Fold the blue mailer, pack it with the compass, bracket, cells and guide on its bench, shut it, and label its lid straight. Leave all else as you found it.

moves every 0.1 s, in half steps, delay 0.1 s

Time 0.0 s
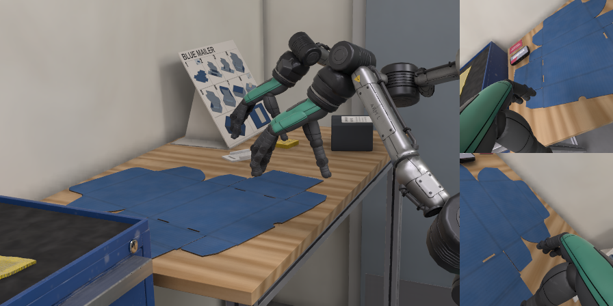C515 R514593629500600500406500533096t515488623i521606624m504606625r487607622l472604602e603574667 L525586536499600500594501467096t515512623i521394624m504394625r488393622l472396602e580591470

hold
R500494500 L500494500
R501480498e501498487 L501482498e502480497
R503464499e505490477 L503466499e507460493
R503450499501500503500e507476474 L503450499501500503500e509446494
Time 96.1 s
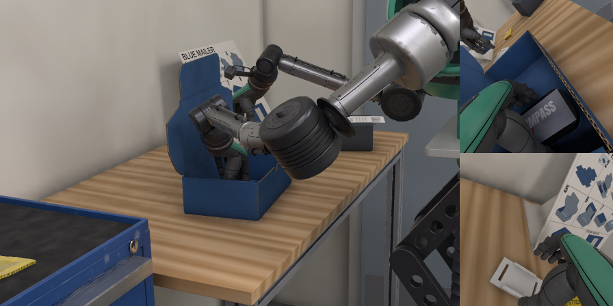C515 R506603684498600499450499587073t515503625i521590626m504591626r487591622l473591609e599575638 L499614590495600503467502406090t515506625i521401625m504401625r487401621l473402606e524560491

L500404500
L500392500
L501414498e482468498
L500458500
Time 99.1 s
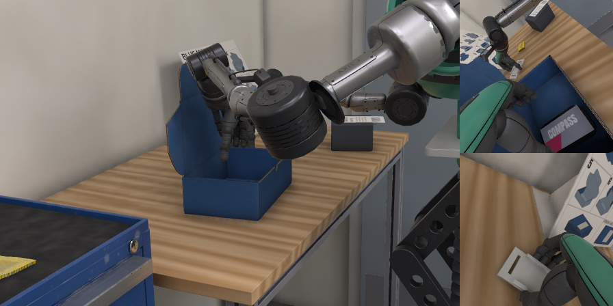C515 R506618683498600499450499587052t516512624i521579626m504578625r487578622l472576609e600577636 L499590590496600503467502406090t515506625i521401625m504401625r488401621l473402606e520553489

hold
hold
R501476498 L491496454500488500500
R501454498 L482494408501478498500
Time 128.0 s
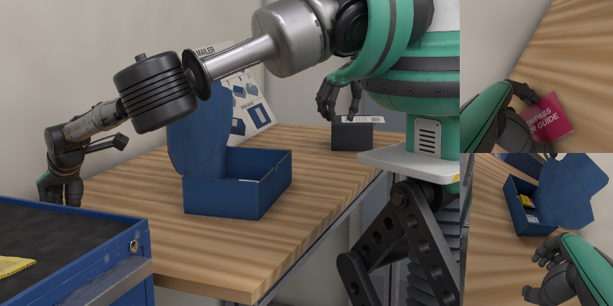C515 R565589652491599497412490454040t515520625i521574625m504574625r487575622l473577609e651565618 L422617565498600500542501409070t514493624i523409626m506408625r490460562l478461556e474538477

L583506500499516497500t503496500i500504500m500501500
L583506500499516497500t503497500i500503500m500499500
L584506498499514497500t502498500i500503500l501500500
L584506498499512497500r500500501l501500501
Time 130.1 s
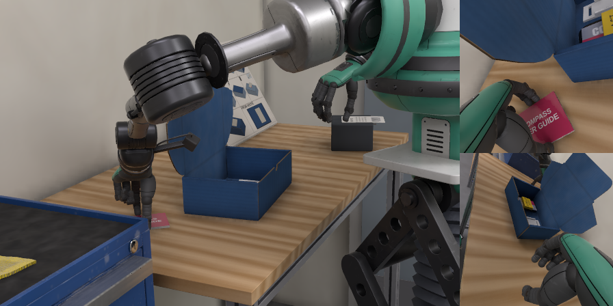C515 R562589651491600496414490450040t515520625i521574625m504574625r487575622l473577609e649565621 L454617567499600501524501403071t515495624i523410625m506408625r490459565l479461559e480535469

L500506533498508499500 B496494518
L498506534498508499500 B496493519
L498506537498510499500 B496493520
L499506539498510499500 B496492521
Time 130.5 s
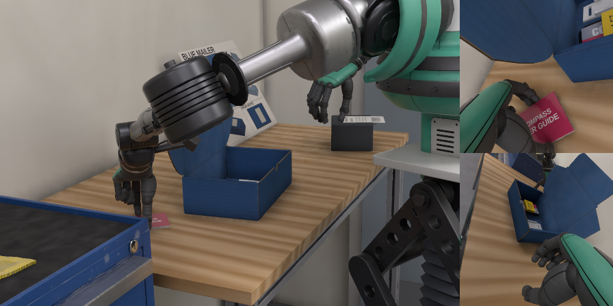C515 R559589650491600496417490445040t515520625i521574625m504574625r487575622l473577609e648565624 L454617566499600501524501403071t515495624i523410625m506407625r490459565l479461559e487542468

L498506541498510499500 B495492522
L498506544498510499500 B495492523
L497506546498510499500 B495491523
L497506546499510497500 B495491524
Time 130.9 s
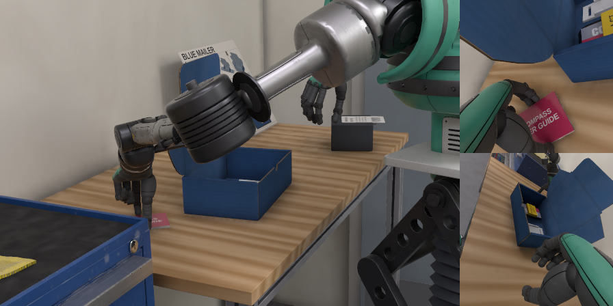C515 R555589647491600495421490439040t515520625i521574625m504574625r487575622l473577609e645565629 L454617567499600501524501403071t515495624i523410625m506408625r490459565l479461559e496550470

L499506547498510499500 B495491525
L498506548498512499500 B495491525
L496506547498512499500t500498500 B495491525
L499506547498510499500 B495491525
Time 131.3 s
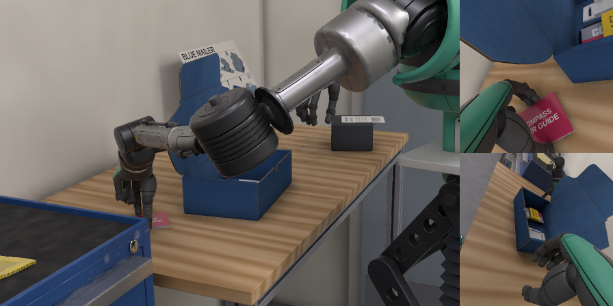C515 R551589645492600495425490434040t515520625i521574625m504574625r487575622l473577609e643565632 L454617567499600501524501403071t515495624i523410625m506408625r490459565l479461559e501554473

L497506546498510499500 B495491524
L497506546498512499500e491506551 B495491524
L499506547498512499500 B495491524
L497506546498510499500 B495491523
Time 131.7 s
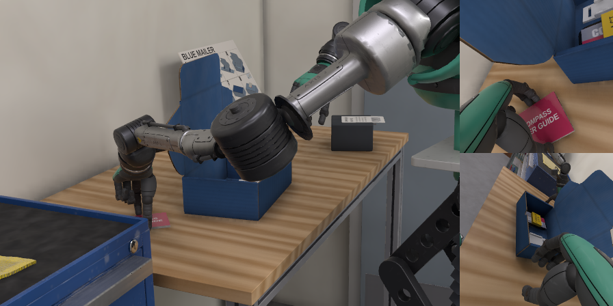C515 R547589643492600494430490429040t515520625i521574625m504574625r487575622l473577609e639565636 L454617567499600501523501403071t515495624i523410625m506408625r490459565l479461559e508556477

L498506544498510499500 B495492522
L499506542498510499500 B495492522
L499506539498510499500 B495493521
L498506537498508499500 B496493520
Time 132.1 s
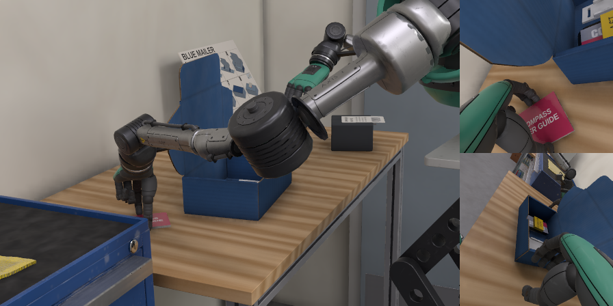C515 R544589640493600493435490424040t515520625i521574625m504574625r487575622l473577609e636565639 L454617567499600501523501403071t515495624i523410625m506408625r490459565l479461559e514557482

L499506535498508499500 B496493519
L499506532498508499500 B496494517
L500506531498508499500 B497495515
L500506526498506499500 B497495514
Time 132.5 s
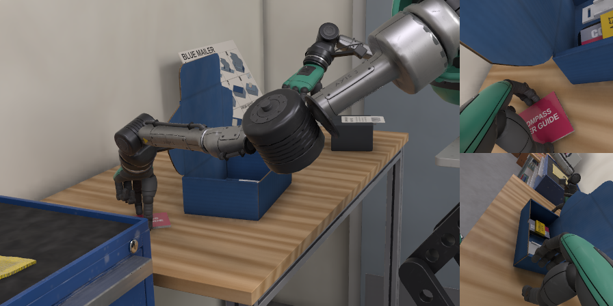C515 R541589637493600493440490421040t515520625i521574625m504574625r487575622l473577609e633565642 L454617567499600501524501403071t515495624i523410625m506408625r490459565l479461559e518557487

L498508525498506499500 B497495513
L501506522498506499500 B498496511
L501506517 B498496510
L500508514498504499500 B498497508
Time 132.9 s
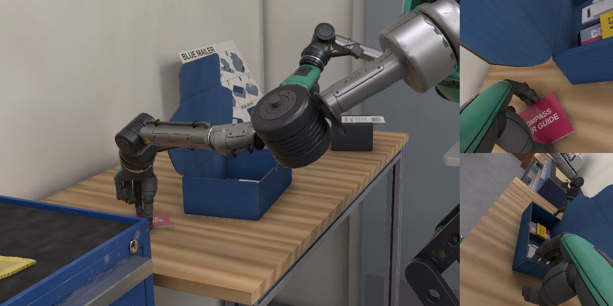C515 R539589635493600493443490418040t515520625i521574625m504574625r487575622l473577609e631565644 L454617567499600501523501403071t515495624i523410625m506408625r490459565l479461559e522556491

L501506510 B499498506
L501506506 B499499504
L501506503
hold
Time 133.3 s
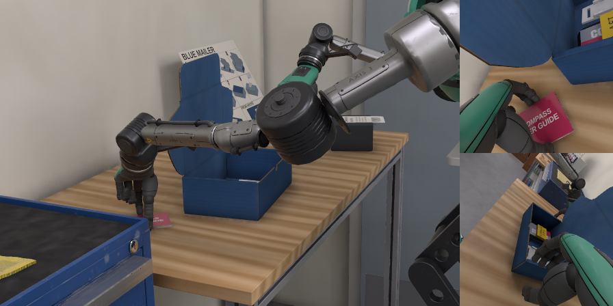C515 R539589635493600493444490418040t515520625i521574625m504574625r487575622l473577609e630565644 L454617567499600501524501403071t515495624i523410625m506408625r490459565l479461559e523556492

L503506499
hold
hold
L524502484498506499500
L551502468498510499500
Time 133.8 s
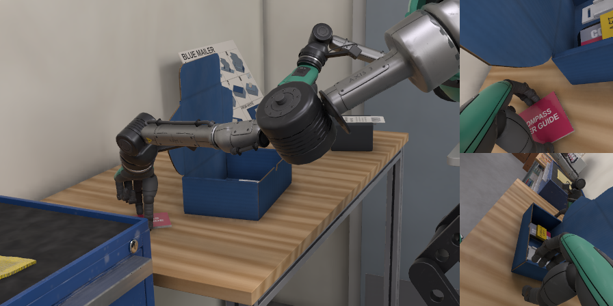C515 R539589635493600493444490418040t515520625i521574625m504574625r487575622l473577609e630565644 L455617567499600501523501403071t515494624i523410625m506408625r490459565l479461559e523556492

L565504461499512497500
L567504462499514497500
L567502464499516497500
L568502467499516497500
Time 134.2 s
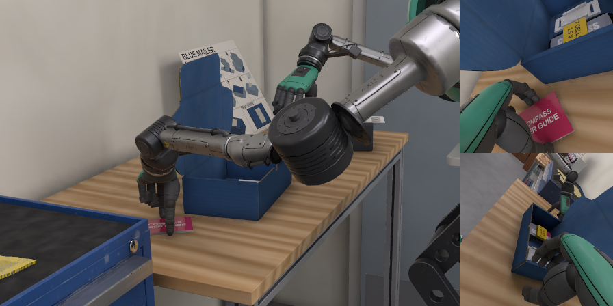C515 R539589634493599493444490418040t515520625i521574625m504574625r487575622l473577609e630565644 L468617560499600501514501401072t515494624i523410625m506406625r490459565l479461559e527559478

L570502468499516497500
L570502471497516498500
L570502471497516498500
L571502474499516497500e515486453
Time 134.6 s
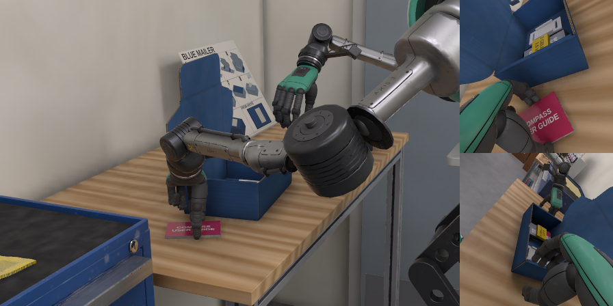C515 R539589635493599492444490418040t515520625i521574625m504574625r487575622l473577609e630565644 L484617553499600500502500400071t515494624i523410625m506407625r490459565l479461559e532559463

L573502475499516497500
L572502476499518497500
L572502479499520497500
L573502482498520499500
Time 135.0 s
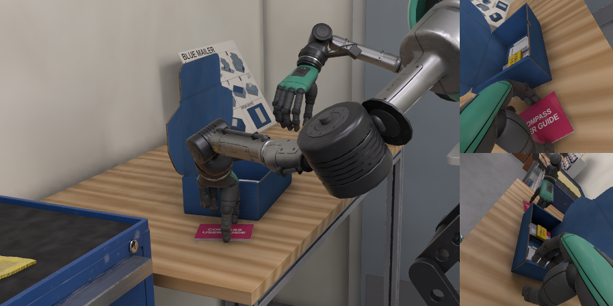C515 R539589635493600493444490418040t515520625i521574625m504574625r487575622l473577609e630565644 L497617549499600501491500400071t515494624i523410625m506407625r490459565l479461559e535556456

L573502482498520499500
L573502485499520497500
L573502485499522497500
L572502486498524499500
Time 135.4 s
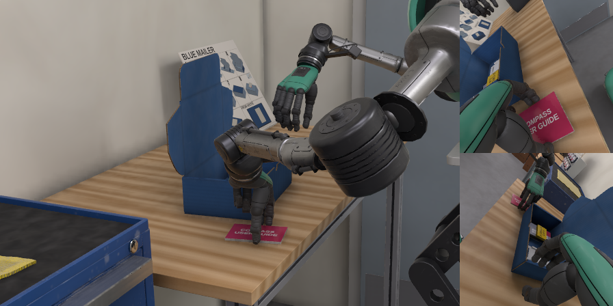C515 R539589635493599492444490418040t515520625i521574625m504574625r487575622l473577609e630565644 L513617546499600501477500403071t515494624i523410625m506407625r490459565l479461559e538554450

L569502489498524499500
L563502490499522497500
L550502491498520499500
L536502492498516499500
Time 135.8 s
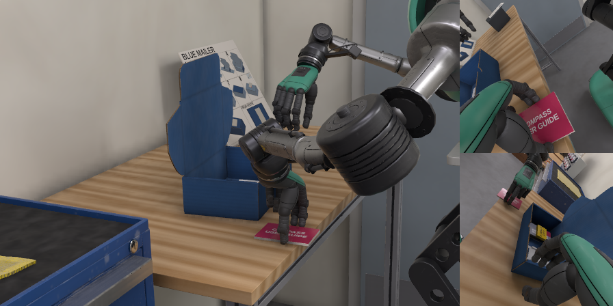C515 R539589635493600493444490418040t515520625i521574625m504574625r487575622l473577609e630565644 L526618545500600501461500408071t515494624i523410625m506407625r490459565l479461559e540552446

L519502496
hold
L503502499500502500500
hold
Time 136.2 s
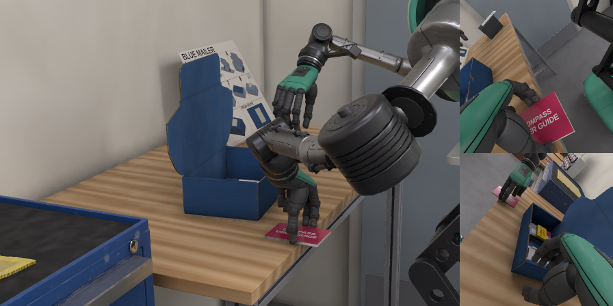C515 R539589635493600493444490418040t515520625i521574625m504574625r487575622l473577609e630565644 L530618544500600500456500410071t515494624i523410625m506407625r490459565l479461559e540552446

hold
L500498500i500501500
Lt500499500
L500496500t500501500i500499500
L504496498502500501500t500502500i500498500m500499500
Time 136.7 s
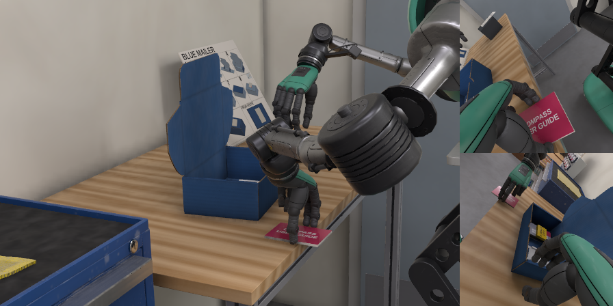C515 R539589635493600493444490418040t515520625i521574625m504574625r487575622l473577609e630565644 L530617544500600500456500410071t515494624i523410625m506407625r490459565l479461559e540552446

L522498488512502510500t500503500i500497500m500498500
L538502477525504520500t500508500i500494500m500493500r500500501
L534508479522504518500t500508500i500494500l500500501
L519516488511502509500m500497499
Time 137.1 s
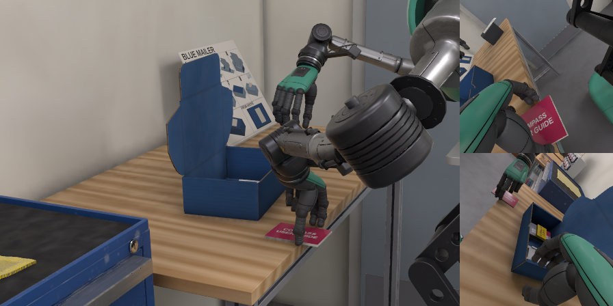C515 R538589635493600492444490418040t515520625i521574625m504574625r487575622l473577609e630565644 L534617542492599509454505411078t515498624i523406625m506404626r490459565l479461559e543547440

L507522497503500502500m500501499
L500522500m500502500
L500514500500500500500
hold
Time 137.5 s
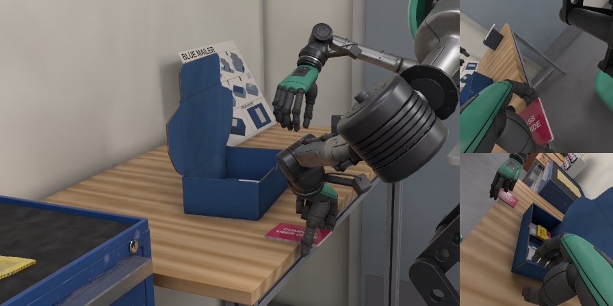C515 R539589635493600493444490418040t515520625i521574625m504574625r487575622l473577609e630565644 L536621541488598514453507412087t515504624i523403625m506402625r490459566l478461559e545546438

hold
hold
Lt500495500i500504500m500503500
Lt500489500i500509500m500508500
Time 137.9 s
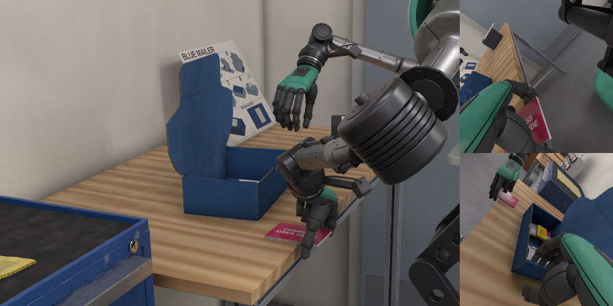C515 R539589635493600493444490418040t515520625i521574625m504574625r487575622l473577609e630565644 L536622541488598514453507412086t515504624i523403625m506403625r490459566l478461559e545546438

Lt500486500i500513500m500512500
Lt500486500i500513500m500512500
Lt500499500i500503500m500512500
Lt501496501m500499500
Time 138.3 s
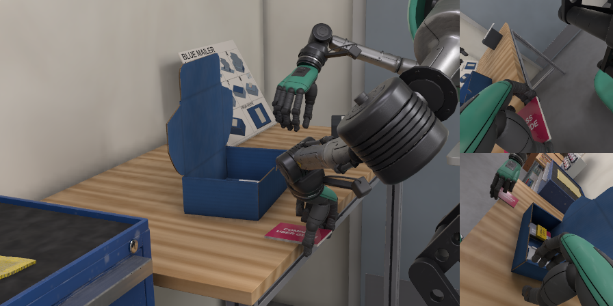C515 R539589635493600493444490418040t515520625i521574625m504574625r487575622l473577609e630565644 L536622541488598514453507412065t515493624i523414625m506413625r490459566l478461559e545546438

Lt501489500i500503500m500499499r500500498l501500498
Lt501484499i500506500m500499499r500500497
Li500507500m500504499l501500497
Lt501487499i499510500m500507499r500500497
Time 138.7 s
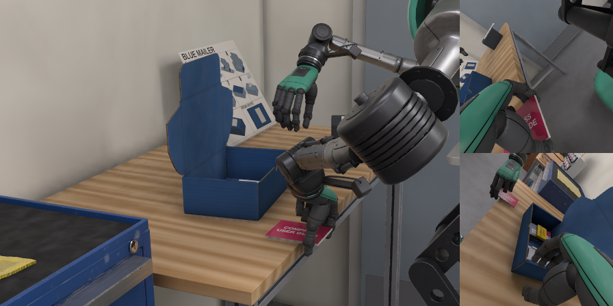C515 R539589635493600493444490418040t515520625i521574625m504574625r487575622l473577609e630565644 L536622541488598514453507412061t515489624i524413625m507414625r490459564l479461558e545546438

Lt501489500i499511500r500500497l501500498
Ll501500498
Lt501488499m500503500r500499497l500500498
hold
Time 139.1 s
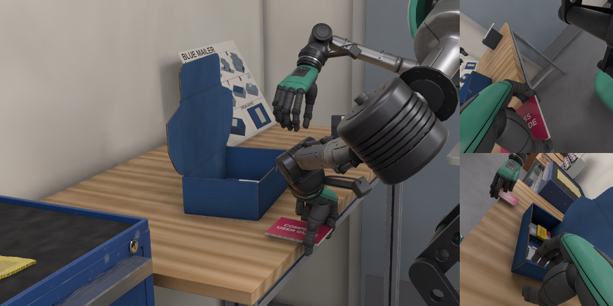C515 R539589635493600493444490418040t515520625i521574625m504574625r487575622l473577609e630565644 L536622541488598514453507412059t515490624i524415625m507418624r490460561l479460555e545546438

Lt501486499i499508500r500499497l500500498
R501500503500502500500 L500496500
R509500515501514498500 L500478500
R519498531503528495500 L501456506r500499498l500499499
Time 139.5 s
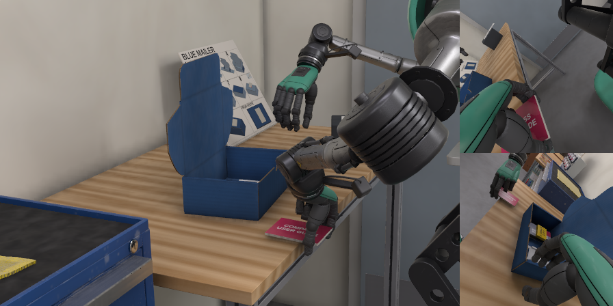C515 R539589635493600493443490418040t515520625i521574625m504574625r487575622l473577609e632565645 L536621541488598514453507412059t515489624i524415625m507417625r490459558l479460553e545545438

R525498539503534495500 L507438523499498502500
R523500538503532495500 L512430548499496502500
R513500525502520497500 L507430571499496502500r500499499l500499499
R504500509 L496432585497494501500
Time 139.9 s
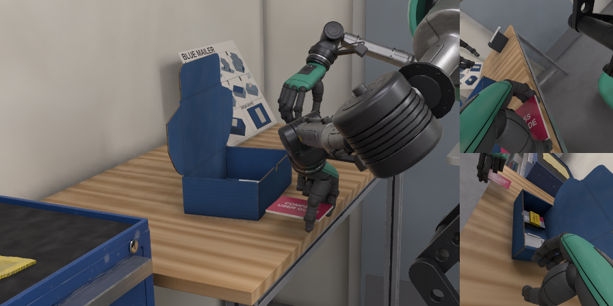C515 R543589642496600496427494432040t515520625i521574625m504574625r487575622l473577609e638564646 L537610546487598514454506411059t515489624i523415625m507417625r490458556l478459552e543545439

L482438593498494499500e462558583
L473446596500494500500
L465454596499494502500
L462462599499494502500
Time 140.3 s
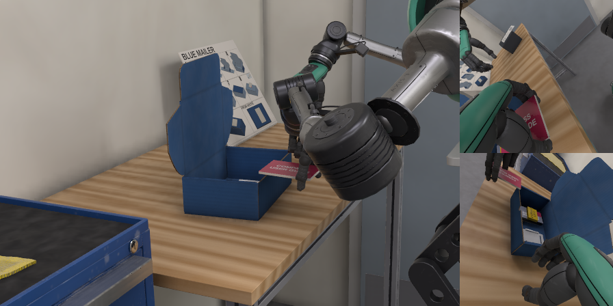C515 R543589643496600497425495434040t515520625i521574625m504574625r487575622l473577609e639564646 L534597565487598512458505409059t515489624i523414625m507417625r490457556l478459551e536557456

L456470600499496502500
L454478599499496502500
L452486599499494502500
L450494601499494502500
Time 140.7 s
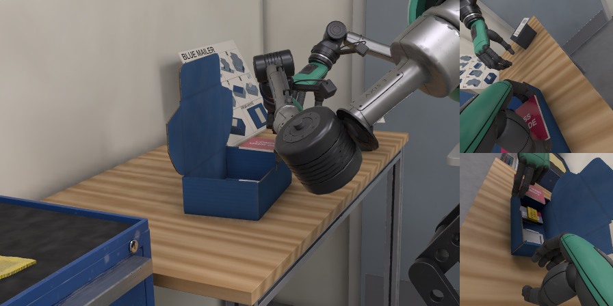C515 R543589643496600497425495434040t515520625i521574625m504574625r487575622l473577609e639564646 L523590588486599509462503408059t514489624i523414625m507417625r490457556l478459551e527562485

L454502603501494503500
L461508596501494503500
L477506559
L492502521
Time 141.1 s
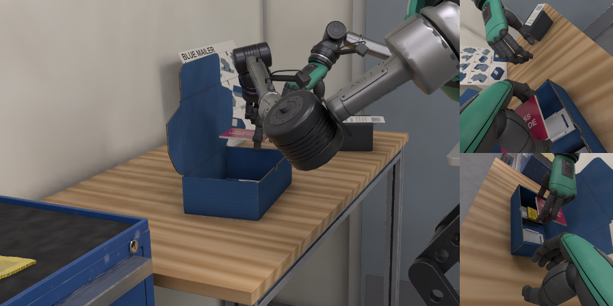C515 R543589643496600497425495434040t515520625i521574625m504574625r487575622l473577609e639564646 L514590607485599507465501406059t514489624i523414625m507417625r490457556l478459551e526560502

hold
hold
hold
hold
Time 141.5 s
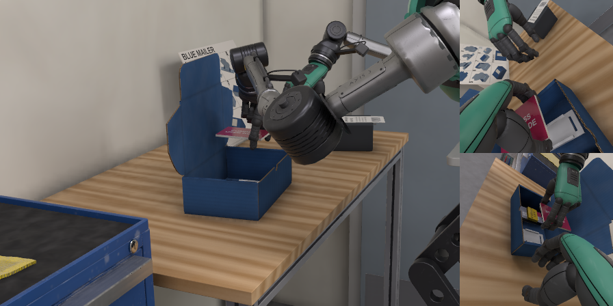C515 R543589643496600497425495434040t515520625i521574625m504574625r487575622l473577609e639564646 L513591610484598508466502406059t514489624i523414625m507417625r490457556l478459551e527559504

L499502502
hold
hold
hold
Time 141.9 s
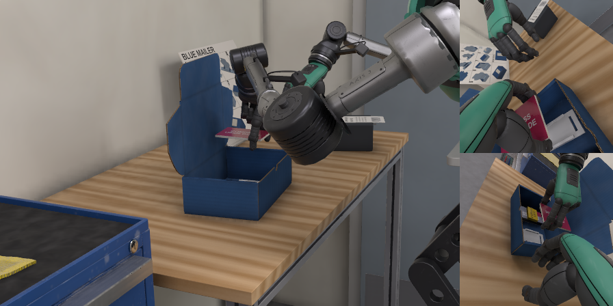C515 R543589643496600496425495434040t515520625i521574625m504574625r487575622l473577609e639564646 L513591610484598508466502406059t514489624i523414625m507417625r490457556l478459551e527559504

L500534500
L501568503t503487499i499509500
L501584503
L499578502
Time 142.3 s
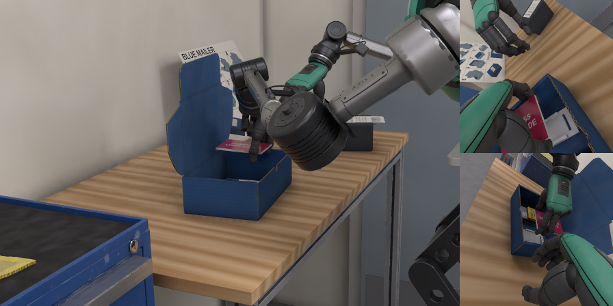C515 R543589643496600497425495434040t515520625i521574625m504574625r487575622l473577609e639564646 L513600610484598508466502406058t515489624i523414625m507418625r490457556l478459551e528562504

L501564498
L501548498
L500534500t500487499
L500526500
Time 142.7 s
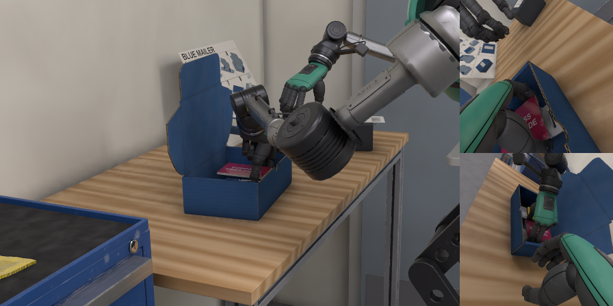C515 R543589643496600497425495434040t515520625i521574625m504574625r487575622l473577609e639564646 L513614610484598508466502406058t516489624i523414625m507418625r490457556l478459551e532566504

L500514500
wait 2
Lt501490499i500507500m500501500
Lt500497500i500502500
Lt500501500i500499500m500499500
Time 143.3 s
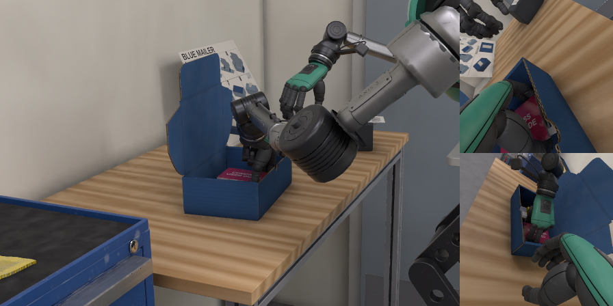C515 R543589643496600497425495434040t515520625i521574625m504574625r487575622l473577609e639564646 L513616610484598508466502406059t515490624i524414625m507417624r490457556l478459551e533567504

Lt500501500m500499500
Lt500501500i500499500m500498500
Lt500502500i500498500m500498500
L500498500t500506500i500495500m500494500r500501501l500501501
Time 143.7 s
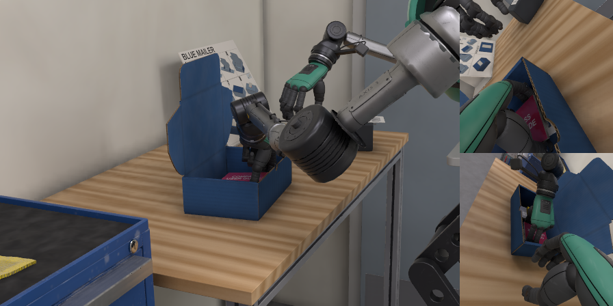C515 R543589643496600497425495434040t515520625i521574625m504574625r487575622l473577609e639564646 L513616610484598508466502406064t515492624i524412625m507415624r490457556l478459551e533567504

Lt500512500i500490500m500488500r500501502
Lt500511500m500488500r500501505l501502505
Lr500501504l501501504
Lm500498500r500501507
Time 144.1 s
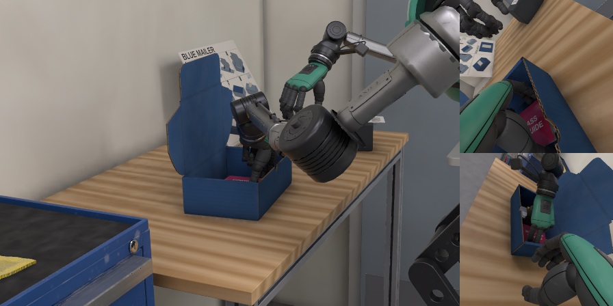C515 R543589643496600497425495434040t515520625i521574625m504574625r487575622l473577609e639564646 L513616610484598508466502406086t515503624i524402625m507403625r490459559l478461554e532567504

Lm499500501l501500504
Lr500501504
Ll500501502
Lt500501501l500500501
L500498500l500500501
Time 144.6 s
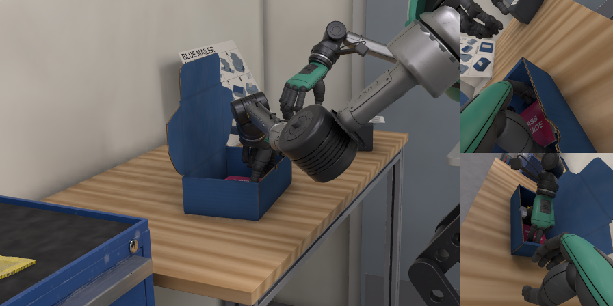C515 R543589643496600497425495434040t515520625i521574625m504574625r487575622l473577609e639564646 L513616610484598508466502406087t515504624i524402625m506402626r490460566l479461559e532567505

L501496498
L501486498
L500474500
L500446500t500500499
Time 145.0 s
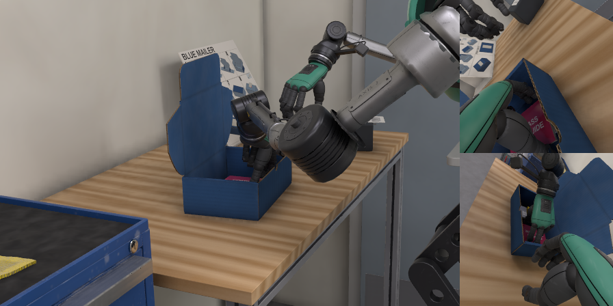C515 R543589643496600497425495434040t515520625i521574625m504574625r487575622l473577609e639564646 L513614610484598508466502406088t515505625i524402625m506402626r490460566l479461559e532566504

L500420500
L498402499
L500402500
L500436500
